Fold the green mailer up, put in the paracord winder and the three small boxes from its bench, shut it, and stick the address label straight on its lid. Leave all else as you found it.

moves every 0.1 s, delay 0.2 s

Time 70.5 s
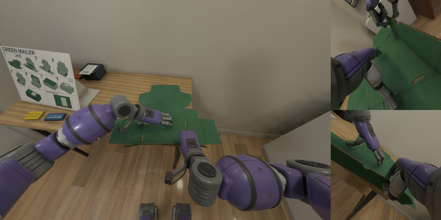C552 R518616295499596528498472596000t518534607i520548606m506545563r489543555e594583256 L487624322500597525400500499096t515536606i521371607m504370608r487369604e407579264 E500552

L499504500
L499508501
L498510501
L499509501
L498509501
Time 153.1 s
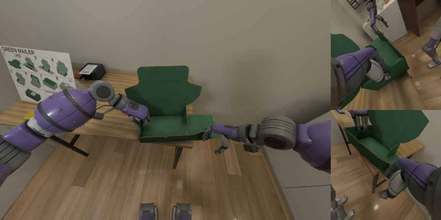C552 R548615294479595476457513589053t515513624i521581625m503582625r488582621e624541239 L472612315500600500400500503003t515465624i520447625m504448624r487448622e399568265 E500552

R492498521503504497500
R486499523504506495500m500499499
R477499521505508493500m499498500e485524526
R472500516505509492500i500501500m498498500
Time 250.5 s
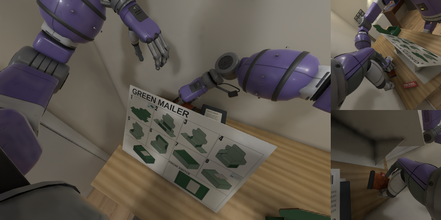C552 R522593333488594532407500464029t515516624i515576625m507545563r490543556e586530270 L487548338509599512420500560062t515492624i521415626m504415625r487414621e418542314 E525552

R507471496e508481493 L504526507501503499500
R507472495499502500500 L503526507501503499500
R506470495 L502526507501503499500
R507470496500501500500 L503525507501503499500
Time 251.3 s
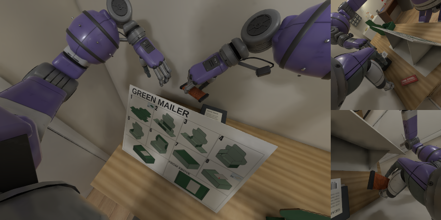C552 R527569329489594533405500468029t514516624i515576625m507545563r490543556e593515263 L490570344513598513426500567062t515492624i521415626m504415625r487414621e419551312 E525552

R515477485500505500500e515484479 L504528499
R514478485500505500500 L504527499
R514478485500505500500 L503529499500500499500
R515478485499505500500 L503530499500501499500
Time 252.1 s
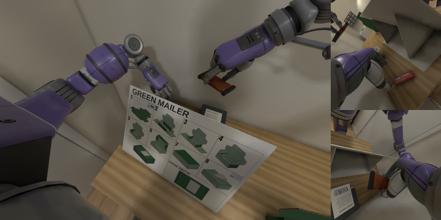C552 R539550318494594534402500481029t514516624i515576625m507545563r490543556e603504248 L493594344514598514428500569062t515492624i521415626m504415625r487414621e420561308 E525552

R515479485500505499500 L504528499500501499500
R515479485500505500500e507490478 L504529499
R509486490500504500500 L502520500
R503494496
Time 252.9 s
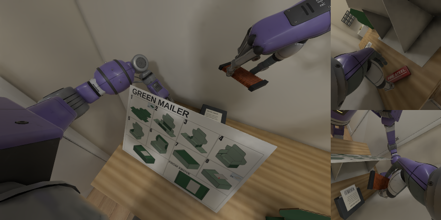C552 R547538310497594535400500491029t515516624i515576625m507545563r490543556e608498235 L495610344515598514429501570062t515492624i521415626m504415625r487414621e422566306 E525552

L501513500499502500500
L500518500498503500500
L500519501499503500500
L500516500
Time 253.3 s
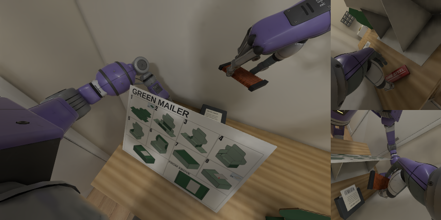C552 R547538310497594535400500491029t515516624i515576625m507545563r490543556e608498235 L496613344515598513430501572062t515492624i521415626m504415625r487414621e423567306 E525552

L500512500
L500509500
L500509500
L500509500
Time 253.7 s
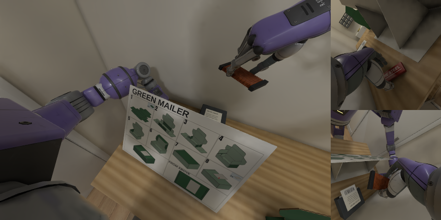C552 R547538310497594535400500491029t515516624i515576625m507545563r490543556e608498235 L496619344515598512432502573062t515492624i521415626m504415625r487414621e425570305 E525552

L500508500
L500506500
hold
L500503500499500501500
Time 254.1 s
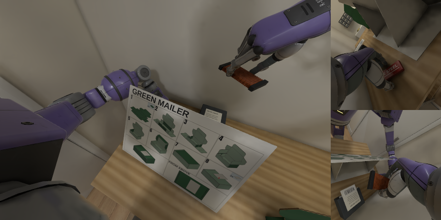C552 R547538310497594535400500491029t515516624i515576625m507545563r490543556e608498235 L496622344516598512432502573062t515492624i521415626m504415625r487414621e426571305 E525552

hold
hold
Lt500498500i500501499m500502500r500502500
Lt500495500i500504500m500505500r500505500
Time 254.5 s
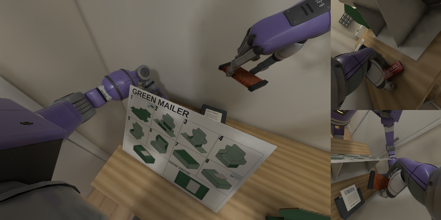C552 R547538310497594535400500491029t515516624i515576625m507545563r490543556e608498235 L496622344515598511432502573062t515492624i521415626m504415625r487414621e426571305 E525552

Li500505500r500505500
Lt500494500i500505500m500505500r500505500
Li500505500m500505500r500505500
Lt501495500i500505500m500505500r500505500
Lt501495500i500505500m500505500r500505500
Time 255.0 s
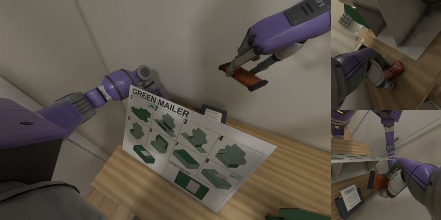C552 R547538310497594535400500491029t515516624i515576625m507545563r490543556e608498235 L496622344515598511432502573057t514490624i521417625m504420625r487419621e426571305 E525552

Lt501495500m500505500r500505500
Lt501495500i500505500m500505500r500505500
Lt501495500i500505500m500505500r500505500
Lt501495500i500505500m500505500r500505500
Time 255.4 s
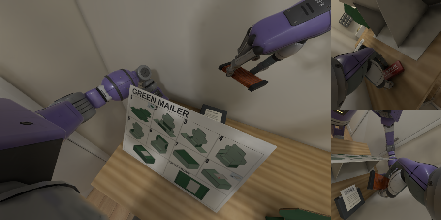C552 R547538310497594535400500491029t515516624i515576625m507545563r490543556e608498235 L496622344515598511432502573050t514487624i521419625m504426625r487425621e426571305 E525552

Lt501495500i500505500m500505500r500505500
Lt501495500i500505500m500505500r500505500
Lt501495500i500505500m500505500r500505500
Lt501494500i500505500m500505500r500505500
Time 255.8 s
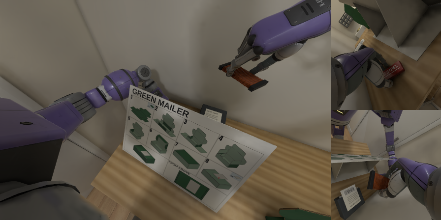C552 R547538310497594535400500491029t515516624i515576625m507545563r490543556e608498235 L496622344515598511432502573042t514485624i521422625m504433625r487432621e426571305 E525552

L499503500t501499500i500505500m500499500r500505500
Li500506500m500499500r500505500
Li500506500r500505500
L499503500i500507500r500499500
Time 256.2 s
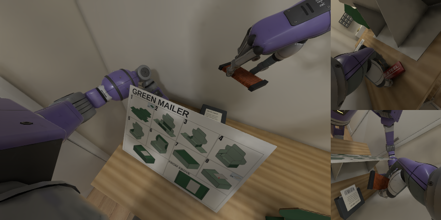C552 R547538310497594535400500491029t515516624i515576625m507545563r490543556e608498235 L496622344515598511432502573038t514483625i521424626m504436626r487438621e426571305 E525552

Li500507500r500499500
L499502500i500507500
Lt500499500i500509499
Li501509499
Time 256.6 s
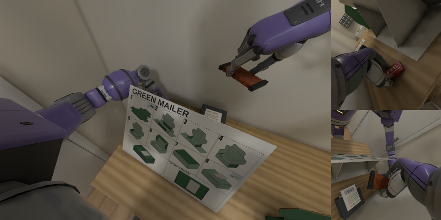C552 R547538310497594535400500491029t515516624i515576625m507545563r490543556e608498235 L496622343516598511432503573037t515483624i521427626m504435626r487439622e426571305 E525552

L499501501i501509499
hold
Lt500496500i500502500m500501500r500501500
Lt500489499i499504499m500503499r500502499
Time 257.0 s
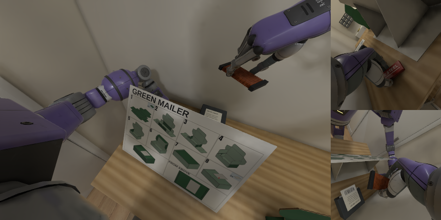C552 R547538310497594535400500491029t515516624i515576625m507545563r490543556e608498235 L496622343515598511432503573033t515483624i521435626m504435626r487439622e426571305 E525552

Lt501482497i499508497m500505498
L499501501501500500500t501480496i499511496m500506498r501503499
Lr501502499
L500501500t501480496i500512497m501507498
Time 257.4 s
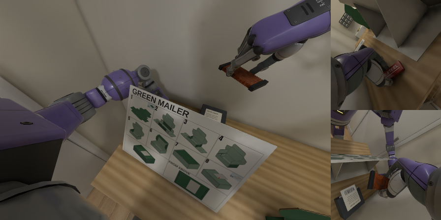C552 R547538310497594535400500491029t515516624i515576625m507545563r490543556e608498235 L496622343515598511432502573030t515481625i521436626m504436625r487440621e426571305 E525552

Lt501482496i500511497m501506498
L500499500t501484497i500510497r500501500
L500496500t501482496i500511497
L500493500i500510497
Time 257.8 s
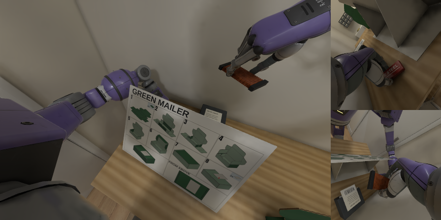C552 R547538310497594535400500491029t515516624i515576625m507545563r490543556e608498235 L496622344515598512432502573029t515481625i521437626m504436625r488440621e426571305 E525552

L500492500t500485497i499509497m500505498
L500493500
L500492500
L500488500
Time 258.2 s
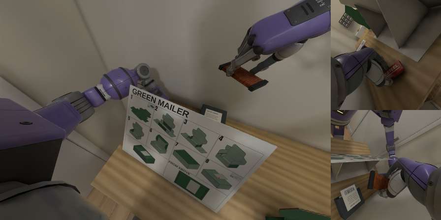C552 R547538310497594535400500491029t515516624i515576625m507545563r490543556e608498235 L496620344515598512432502573029t515481625i521437626m504436626r488440621e425570305 E525552

L500483500
L500480500
L500480500
L500480500
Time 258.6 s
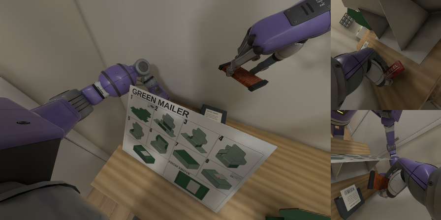C552 R547538310497594535400500491029t515516624i515576625m507545563r490543556e608498235 L496614343515598512432502573029t515481625i521437626m504436625r488440621e424569306 E525552

L500481499
L501487500
L501494500
hold
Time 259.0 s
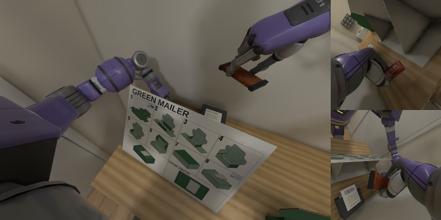C552 R547538310497594535400500491029t515516624i515576625m507545563r490543556e608498235 L496606343515598512432502573029t515481625i521437626m504436625r488440621e423566307 E525552

hold
L499487500500499500500
L498474499
L498466500500498500500e495485506
L499467500500498501500
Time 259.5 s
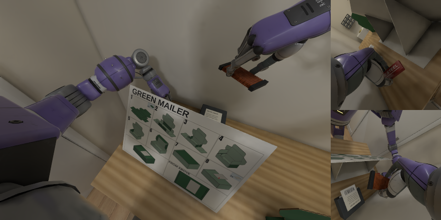C552 R547538310497594535400500491029t515516624i515576625m507545563r490543556e608498235 L496604343515598512431502573029t515481625i521437626m504436625r488440621e423565307 E525552

L499466500500498501500
L499466500500498500500
L498466501500498500500
L498467501500498500500
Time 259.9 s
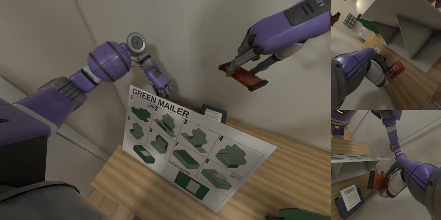C552 R547538310497594535400500491029t515516624i515576625m507545563r490543556e608498235 L495590343514598513429501571029t515481625i521437626m504436625r488440621e422559310 E525552

L499467500500498500500
L500467499500498501500
L501466496500497501500
L502465493500497500500
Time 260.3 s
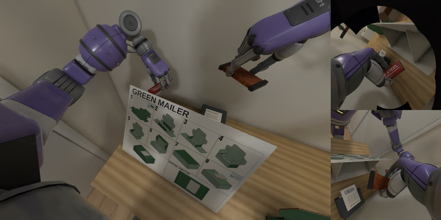C552 R547538310497594535400500491029t515516624i515576625m507545563r490543556e608498235 L494576344514598513427501569029t515481625i521437626m504436625r488440621e422555312 E525552

L502464492500496500500
L502464492500496500500
L503465492500497500500
L503464492500497500500e504482506
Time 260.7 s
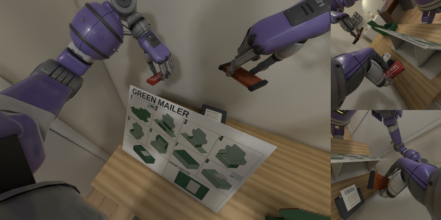C552 R547538310497594535400500491029t515516624i515576625m507545563r490543556e608498235 L495561341512598514424500565029t515481625i521437626m504436625r488440621e423549314 E525552

L503464492500497500500
L503465493500496500500
L502479495
hold
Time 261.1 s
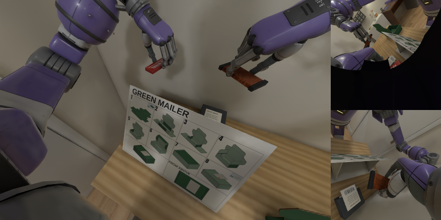C552 R547538310497594535400500491029t515516624i515576625m507545563r490543556e608498235 L496546338511598515421500561029t515481625i521437626m504436625r488440621e425542317 E525552

hold
hold
hold
B498497500
B496494501
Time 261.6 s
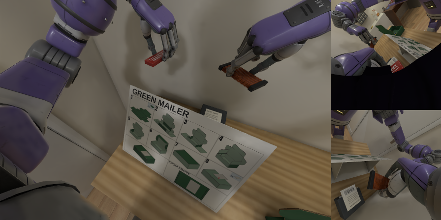C552 R547539310497594535400500491029t515516624i515576625m507545563r490543556e608498235 L496541337511598515420500560029t515481625i521437626m504436625r488440621e427540318 E525552

B494491502
B492488502
B490485503
B488482503
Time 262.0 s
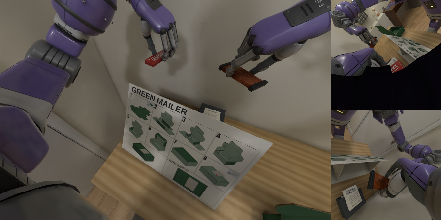C552 R547539310497594535400500491029t515516624i515576625m507545563r490543556e608498235 L496541337511598515420500560029t515481625i521437626m504436625r488440621e426540319 E525552

B486480504
B483477504
B482475505
B480472505
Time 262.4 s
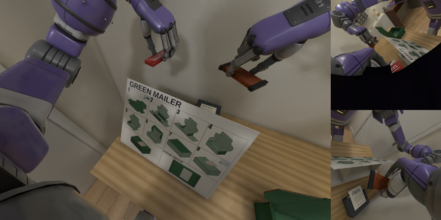C552 R547539310497594535400500491029t515516624i515576625m507545563r490543556e607498236 L496541337511598515420500560029t515481625i521437626m504436625r488440621e426540319 E525552

B479469505
B478467505
B477465506
B476465507
